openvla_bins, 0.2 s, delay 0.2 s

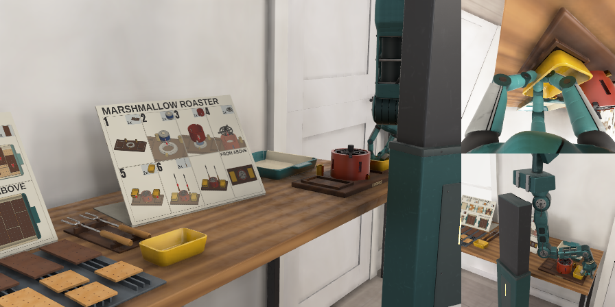R 465 15 1745, -42 89 20, -61 -11 -78, 0, tips 0 -11 151, 6 3 151, -5 3 152. Base. Camera 408, 0 -98 -20

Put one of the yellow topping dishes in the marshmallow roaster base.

128 128 128 129 128 127 50 128 128 128 128 128 128 128 128 128 128 128 128
